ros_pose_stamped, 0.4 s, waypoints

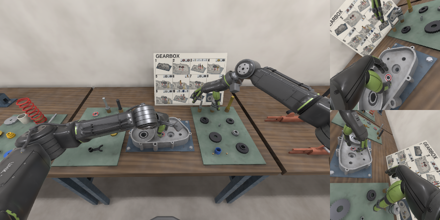R 585 -196 122, 0 0 -100, 49 87 0, 96, tips 15 -12 123, 21 106 124, 4 106 125, -13 107 122, -28 104 102. L 481 10 44, 0 0 -100, -94 33 0, 31, tips 15 -24 124, 23 -70 125, 6 -70 125, -10 -41 65, -21 -39 59. Base. Head 0 43. Camera 106 -1 534, 73 0 -68, 0 -100 0
right_pose: {position: {x: 0.5847, y: -0.1964, z: 0.1224}, orientation: {x: -0.256, y: -0.967, z: 0.001, w: 0.001}}
right_gripper: {position: 0.0960}
right_thumb: {thumb_x: 0.0150, thumb_y: -0.0120, thumb_z: 0.1231}
right_index: {index_x: 0.0211, index_y: 0.1057, index_z: 0.1242}
right_middle: {middle_x: 0.0040, middle_y: 0.1062, middle_z: 0.1253}
right_ring: {ring_x: -0.0125, ring_y: 0.1067, ring_z: 0.1216}
right_little: {little_x: -0.0281, little_y: 0.1044, little_z: 0.1022}
left_pose: {position: {x: 0.4814, y: 0.0101, z: 0.0445}, orientation: {x: 0.577, y: -0.817, z: 0.001, w: 0.001}}
left_gripper: {position: 0.0307}
left_thumb: {thumb_x: 0.0146, thumb_y: -0.0245, thumb_z: 0.1239}
left_index: {index_x: 0.0235, index_y: -0.0704, index_z: 0.1252}
left_middle: {middle_x: 0.0062, middle_y: -0.0701, middle_z: 0.1249}
left_ring: {ring_x: -0.0097, ring_y: -0.0407, ring_z: 0.0648}
left_little: {little_x: -0.0215, little_y: -0.0391, little_z: 0.0591}
base: {forward: 0.0000, left: 0.0000, turn_left: 0.000}
head: {pan: -0.001, tilt: 0.751}

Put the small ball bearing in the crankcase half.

right_pose: {position: {x: 0.5847, y: -0.1954, z: 0.1227}, orientation: {x: -0.256, y: -0.967, z: 0.001, w: 0.001}}
right_thumb: {thumb_x: 0.0149, thumb_y: -0.0119, thumb_z: 0.1231}
left_pose: {position: {x: 0.4814, y: 0.0121, z: 0.0485}, orientation: {x: 0.578, y: -0.816, z: -0.002, w: -0.001}}
left_gripper: {position: 0.0334}
left_thumb: {thumb_x: 0.0146, thumb_y: -0.0224, thumb_z: 0.1242}
left_index: {index_x: 0.0236, index_y: -0.0709, index_z: 0.1253}
left_middle: {middle_x: 0.0062, middle_y: -0.0709, middle_z: 0.1251}
left_ring: {ring_x: -0.0098, ring_y: -0.0408, ring_z: 0.0653}
left_little: {little_x: -0.0215, little_y: -0.0392, little_z: 0.0595}
base: {forward: 0.0002, left: 0.0005, turn_left: 0.001}
head: {pan: 0.001, tilt: 0.751}
